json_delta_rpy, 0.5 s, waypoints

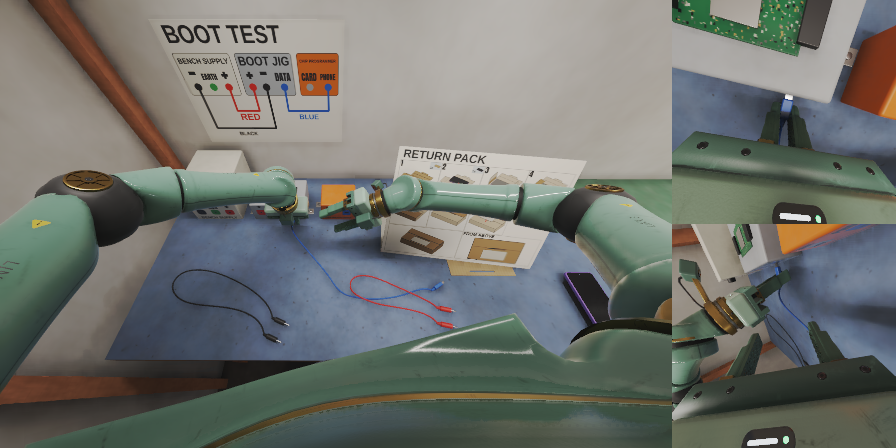R 465 -83 116, 19 84 -50, -12 -49 -86, 65. L 551 21 36, 25 -5 -97, -21 -98 -1, 12. Base. Head -13 55. Camera 123 -16 602, 56 -13 -82, -22 -97 0

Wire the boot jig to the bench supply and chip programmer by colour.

{"right": {"position": {"x": 0.7, "y": 0.1, "z": -0.2}}, "left": {"position": {"x": 3.3, "y": -0.8, "z": 0.7}, "grip": 0.00}, "base": {"forward": 0.2, "left": -0.1, "turn_left": 0.0}}
